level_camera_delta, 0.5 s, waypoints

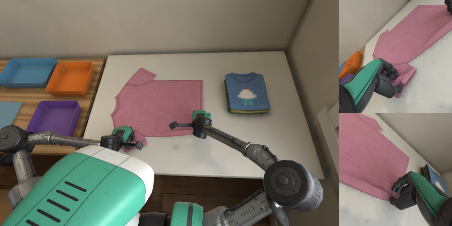R 45 846 467, 0 100 1, 7 -1 100, 17, tips 15 30 124, 21 61 126, 4 63 125, -12 62 122, -28 64 109. L -246 846 405, 0 100 1, -7 1 -100, 23, tips 15 -27 124, 21 -65 125, 4 -64 125, -12 -62 122, -28 -64 109. Base. Camera 1642, -8 84 54, 100 9 0

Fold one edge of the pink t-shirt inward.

R501504506499500500483t500510500i500487499m500490500r500489500l501490500 L500502506500500500485t501492500i500508500m500508500r500510500l500510500 B500500500
